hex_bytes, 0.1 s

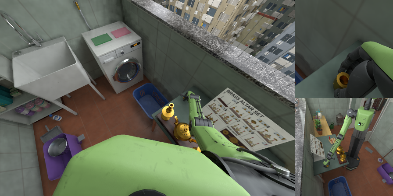R 354 814 437, -12 99 8, 57 0 82, 30, tips 15 23 124, 24 68 126, 7 70 125, -10 40 66. Base. Camera 888, 0 88 48, 100 0 0

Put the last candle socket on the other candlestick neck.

800800800800800800C2980181A8017F47E58018007DE801800800800800800800
